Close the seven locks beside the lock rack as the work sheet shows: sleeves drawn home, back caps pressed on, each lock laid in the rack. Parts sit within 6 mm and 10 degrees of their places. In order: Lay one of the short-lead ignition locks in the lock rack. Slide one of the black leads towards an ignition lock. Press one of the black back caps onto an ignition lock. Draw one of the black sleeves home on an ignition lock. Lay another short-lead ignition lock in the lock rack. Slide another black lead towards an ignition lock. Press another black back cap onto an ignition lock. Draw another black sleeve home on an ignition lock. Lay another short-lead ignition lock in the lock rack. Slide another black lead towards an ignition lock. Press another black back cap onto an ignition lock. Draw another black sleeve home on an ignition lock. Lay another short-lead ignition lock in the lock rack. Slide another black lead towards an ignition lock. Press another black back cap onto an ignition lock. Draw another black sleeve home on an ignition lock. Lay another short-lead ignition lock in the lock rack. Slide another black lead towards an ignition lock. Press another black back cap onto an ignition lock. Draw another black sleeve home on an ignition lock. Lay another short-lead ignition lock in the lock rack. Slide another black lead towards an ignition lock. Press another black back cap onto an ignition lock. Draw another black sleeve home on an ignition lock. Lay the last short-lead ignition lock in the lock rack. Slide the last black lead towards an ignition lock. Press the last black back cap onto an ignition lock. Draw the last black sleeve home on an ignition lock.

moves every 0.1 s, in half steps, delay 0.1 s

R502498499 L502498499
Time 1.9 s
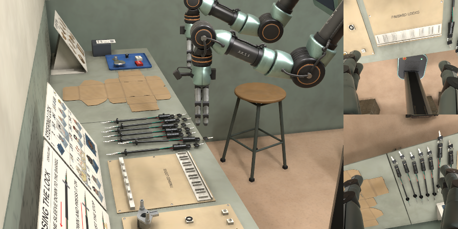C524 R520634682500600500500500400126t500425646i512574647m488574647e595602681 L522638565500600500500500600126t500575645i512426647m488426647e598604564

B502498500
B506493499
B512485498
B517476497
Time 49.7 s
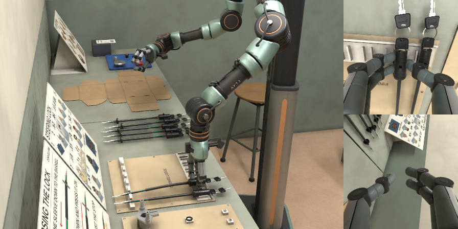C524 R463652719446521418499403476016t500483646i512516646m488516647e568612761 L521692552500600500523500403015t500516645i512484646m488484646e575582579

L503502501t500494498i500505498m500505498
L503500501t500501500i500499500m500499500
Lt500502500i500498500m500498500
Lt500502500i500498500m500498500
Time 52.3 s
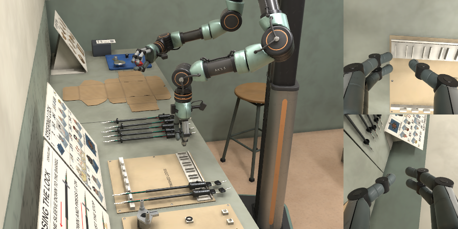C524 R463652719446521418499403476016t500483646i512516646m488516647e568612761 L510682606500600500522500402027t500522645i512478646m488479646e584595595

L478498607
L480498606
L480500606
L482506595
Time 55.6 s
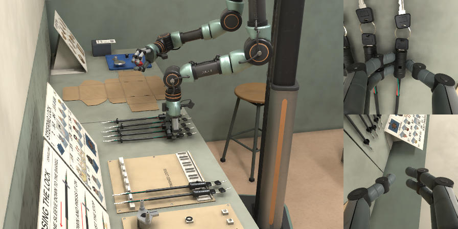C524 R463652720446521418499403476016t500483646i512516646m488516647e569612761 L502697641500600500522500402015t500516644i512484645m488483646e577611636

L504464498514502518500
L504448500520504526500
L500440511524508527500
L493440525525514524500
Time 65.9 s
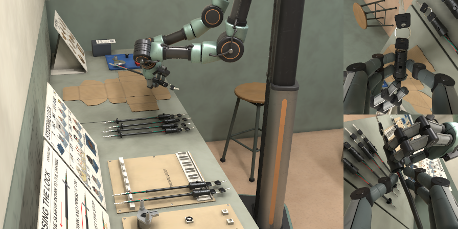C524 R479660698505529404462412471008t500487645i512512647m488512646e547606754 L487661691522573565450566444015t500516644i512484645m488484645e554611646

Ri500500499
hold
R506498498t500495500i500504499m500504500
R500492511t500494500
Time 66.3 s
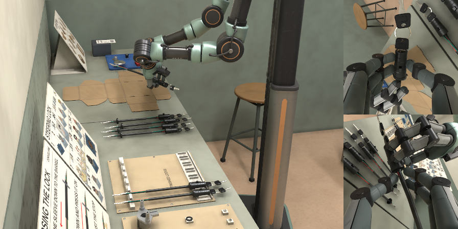C524 R479660698505529404462412471008t500487645i512512646m488512646e547606754 L487661691523573565449566444015t500516644i512484645m488484645e554611646

R493486529498502501500t500493500i500503500m500503500
R492482553501508506500t500495501i500501501
R495478565501512513500t500499501 L502498499
R492482553502518521500t500502500 L505500487497498499500
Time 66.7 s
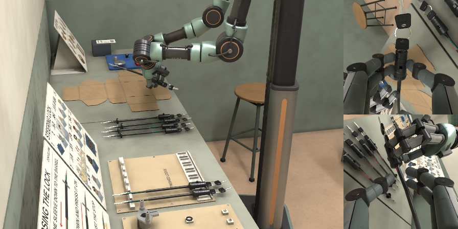C524 R477658705501529404463411472018t500481645i512516646m488517647e548607757 L487661691522573565449566444015t500517645i512484645m488484645e553611646

R484484533502522525500 L508504468494494501500
R478488520503524527500 L514512437487486499500
R475488517503524527500 L516518410484482498500
R475490517503526527500 L521522395481480497500
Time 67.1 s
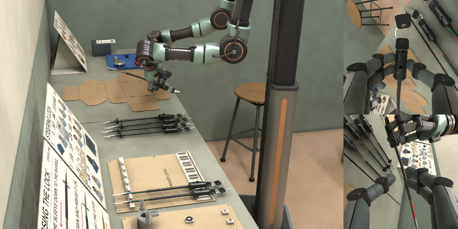C524 R473655713482530406475406475016t500483645i512516647m488516647e557610761 L488663682518577562454562437015t500517645i512484645m488484645e556611642

R477490518502526525500 L521522395482480499500
R478492520502524525500 L521520397480480500500
R478490520503524527500 L521518397480480500500
R477492518502524525500 L522518395480480498500
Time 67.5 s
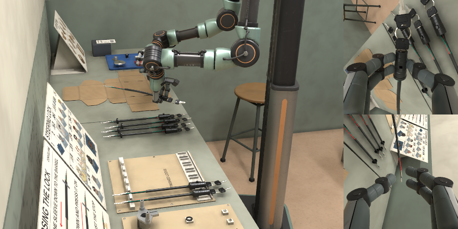C524 R467653716461526412488404477016t500483645i512516647m488516647e564611762 L492667661511584553464553423015t500517645i512484645m488484645e563610626

R482492514502520521500 L523518397481480497500
R487494510502514514500 L525516396481480497500
R492496506500508511500 L527514395482480499500
L526514398482482499500
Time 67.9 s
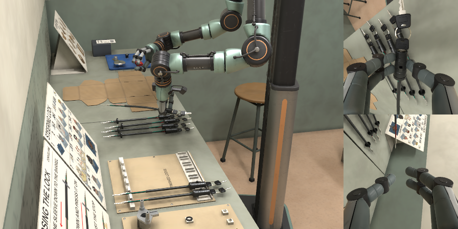C524 R463652719448522418498403476016t500483645i512516647m488516647e568612761 L496671639506590543477543413015t500517645i512484645m488484645e570605609

R501498502 L528512397482482499500
L529512396481482497500
L528510399482482499500
L530510398482480499500
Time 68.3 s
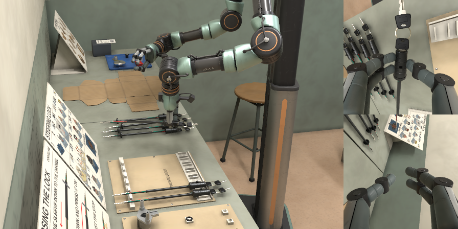C524 R463652719447521418499403476016t500483645i512516647m488516647e568612761 L501674617503595531489532406015t500517645i512484645m488484645e575596594

L531508400482482499500
L533506399482482499500
L534506396481482497500
L534506396481482497500
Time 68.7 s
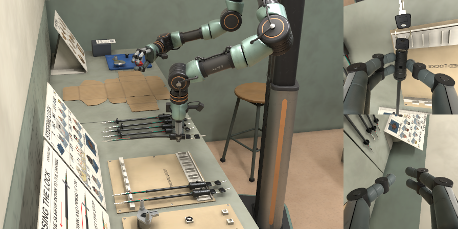C524 R463652719447521418499403476016t500483645i512516647m488516647e568612761 L507677596500598520502520402015t500517645i512484645m488484645e578584582

L534506401482482499500
L536508400482482499500
L536512402482482499500
L533520414485484500500
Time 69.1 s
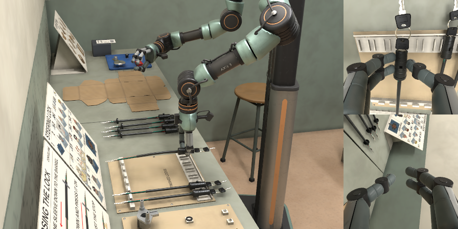C524 R463652719447521418499403476016t500483645i512516647m488516647e568612761 L514679574500600508515507401015t500517645i512484645m488484645e578574574

L527526432487488499500
L517526458491492499500
L508522483
L504512498t500479491m500517493
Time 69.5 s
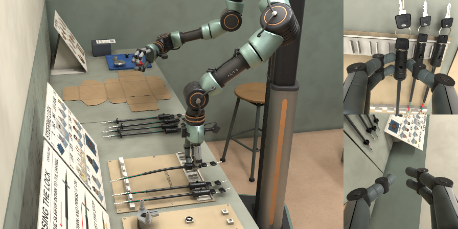C524 R463652719447521418499403476016t500483645i512516647m488516647e568612761 L518684562500600500523500403015t500517645i512484645m488484645e579575575

hold
hold
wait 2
L502496504
hold
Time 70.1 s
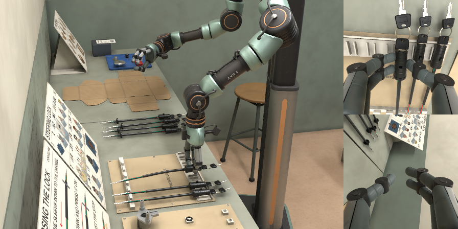C524 R463652719447521418499403476016t500483645i512516647m488516647e568612761 L518686562500600500523500403015t500517645i512484645m488484645e579577576

hold
hold
L503504503
L503510503
L502520504
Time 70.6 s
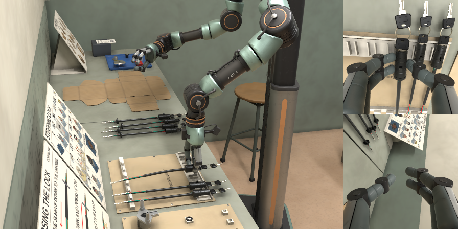C524 R463652719447521418499403476016t500483645i512516647m488516647e568612761 L518686562500600500523500403015t500517645i512484645m488484645e579577576

L502524504
L503526503
L505522502
L505514502
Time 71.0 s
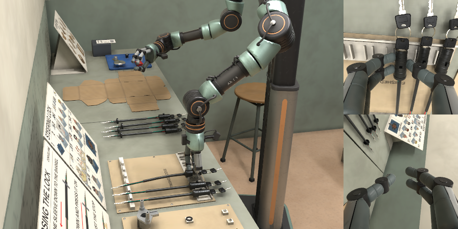C524 R463652719447521418499403476016t500483645i512516647m488516647e568612761 L518691562500600500523500403015t500517645i512484645m488484645e578582580

L503506503t500484493i500512496m500513495
Lt500495498i500504499m500505499
L503500501t500501500i500499500m500499500
L503498501t500502500i500498500m500498500
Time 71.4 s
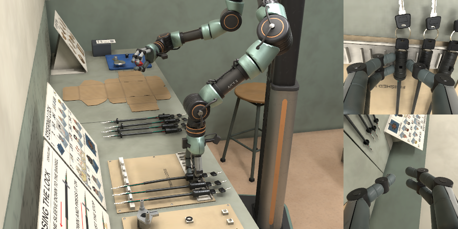C524 R463652719447521418499403476016t500483645i512516647m488516647e568612761 L519693562500600500523500403016t500517645i512484646m488484646e577584582

hold
hold
Lt500501500
Lt500502500i500499500m500499500
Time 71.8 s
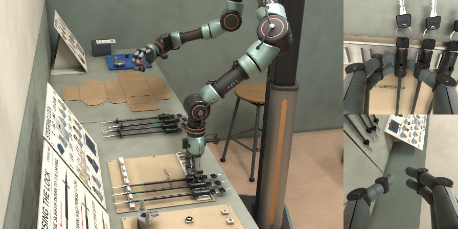C524 R463652719447521418499403476016t500483645i512516647m488516647e568612761 L519694562500600500523500403020t500519645i512482646m488482646e577584582

hold
Li500498501m500498501
Lt500501500
L501496502
L502484504
L501468506
L499448524
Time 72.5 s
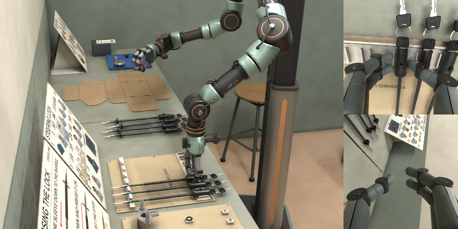C524 R463652719447521418499403476016t500483645i512516647m488516647e568612761 L519693562500600500523500403024t500521645i512480647m488480647e578584581

L493438549t500501500i500499500m500499500
L487456577
L482478599
L479494609i500499500
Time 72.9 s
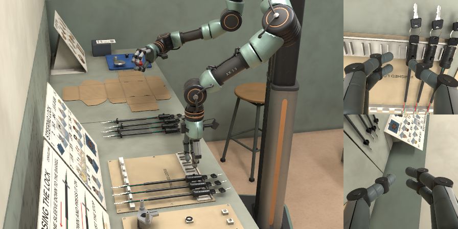C524 R463652719447521418499403476016t500483645i512516647m488516647e568612761 L517683571500600499523499403026t500522645i512479647m488479647e581576576

L478496607
L480498606
L481498608
L481498608
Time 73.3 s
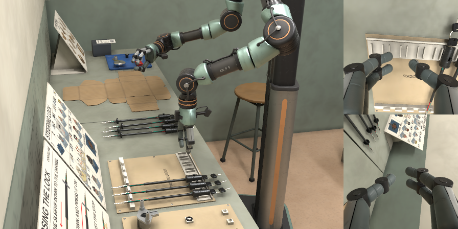C524 R463652719447521418499403476016t500483645i512516647m488516647e568612761 L513682593500600500523500403026t500522645i512479647m488479647e583587586

L480498606500502500500
L480500606
L480500606
L479498609
